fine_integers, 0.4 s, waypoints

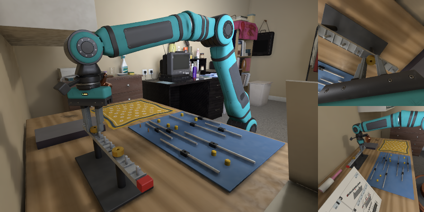R 867 -243 110, 0 0 -100, 50 -87 0, 25. Base. Camera 1112 200 303, -75 -60 -27, -62 79 -3
86673,-24288,11029,-30325,-8132,-37,2459,0,0,0

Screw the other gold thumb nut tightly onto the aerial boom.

86740,-24281,11077,-31048,-4685,100,2160,-2,4,-4
